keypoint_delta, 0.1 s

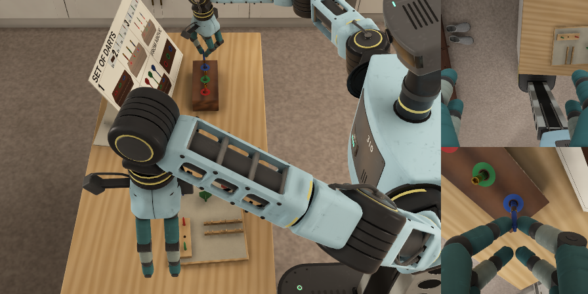R -50 1077 1273, 6 100 6, -74 0 67, 3, tips 18 -9 131, 19 10 131, -19 9 130, -19 -9 131. L -90 669 396, 0 100 0, -3 0 100, 112, tips 19 66 131, 19 -66 131, -19 -66 131, -19 66 131. Base. Camera 1194, -1 78 63, 100 1 0

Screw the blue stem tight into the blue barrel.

R500500500504501497498501503t500501500i500498499m500496500r500504500 L500500500500500500500500500 B500500500
